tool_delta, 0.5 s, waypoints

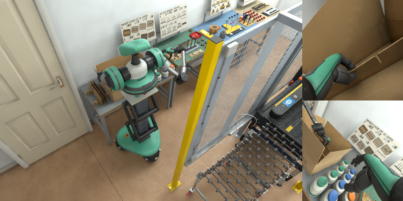R 165 1423 1747, -31 94 16, -82 -35 46, 65, tips 15 7 124, 24 87 125, 6 87 125, -10 40 66, -21 39 60. L -290 1661 1717, -10 99 11, 59 14 -80, 0, tips 15 -40 124, 23 -53 126, 6 -54 125, -10 -43 56, -22 -41 51. Base. Camera 1765, 1 78 63, 100 -1 0

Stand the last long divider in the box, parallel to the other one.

R500500500500500500501t500500500i500500500m500500500r500500500l500500500 L502500499497500499500t501487495i499508497m499506497r500500500l500500500
